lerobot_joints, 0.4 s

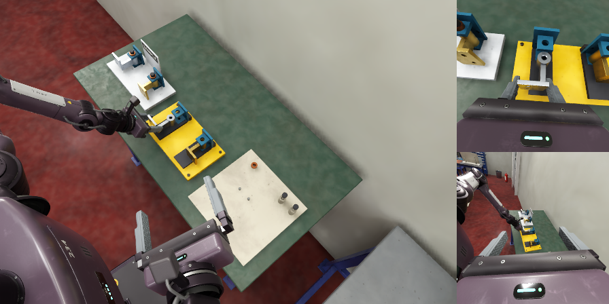R joints 71 46 -8 144 -77 17 -76, 318 -18 1462, 31 88 -36, 93 -20 30, 110. L joints 70 89 -123 105 7 -19 -89, 448 454 937, 68 4 -73, 6 -100 0, 54. Torso joints 886. Camera 289 -165 1929, 28 33 -90, 81 -59 4
{"right_j1.pos": 71.0, "right_j2.pos": 46.0, "right_j3.pos": -8.1, "right_j4.pos": 143.8, "right_j5.pos": -77.0, "right_j6.pos": 17.2, "right_j7.pos": -75.6, "right_grip.pos": 100, "left_j1.pos": 69.6, "left_j2.pos": 88.8, "left_j3.pos": -122.9, "left_j4.pos": 105.1, "left_j5.pos": 6.6, "left_j6.pos": -18.5, "left_j7.pos": -88.7, "left_grip.pos": 49, "t1.pos": 886.1}

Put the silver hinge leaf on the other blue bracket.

{"right_j1.pos": 71.0, "right_j2.pos": 46.0, "right_j3.pos": -8.1, "right_j4.pos": 143.8, "right_j5.pos": -77.0, "right_j6.pos": 17.1, "right_j7.pos": -75.6, "right_grip.pos": 100, "left_j1.pos": 69.9, "left_j2.pos": 84.9, "left_j3.pos": -121.1, "left_j4.pos": 100.7, "left_j5.pos": 4.7, "left_j6.pos": -17.5, "left_j7.pos": -86.3, "left_grip.pos": 40, "t1.pos": 886.2}
